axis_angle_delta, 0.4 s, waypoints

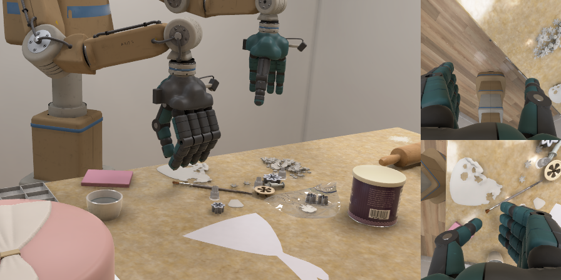R 529 -463 88, 0 0 -100, 85 -53 0, 40, tips 0 -34 180, 43 31 184, 14 31 184, -14 31 184, -43 31 184. L 665 -10 155, 0 0 -100, 0 -100 0, 156, tips 0 97 180, 43 -93 183, 14 -93 183, -14 -93 183, -43 -93 183. Camera 815 -1515 456, -19 94 -30, 97 22 6

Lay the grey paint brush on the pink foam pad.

right position: 0.5 0.3 -6.3; rotation: 0.57 -0.44 0.69 0.1; gripper: 4.0; thumb: 0.0 0.0 0.0; index: 0.0 0.0 0.0; middle: 0.0 0.0 0.0; ring: 0.0 0.0 0.0; little: 0.0 0.0 0.0
left position: -0.1 0.1 0.1
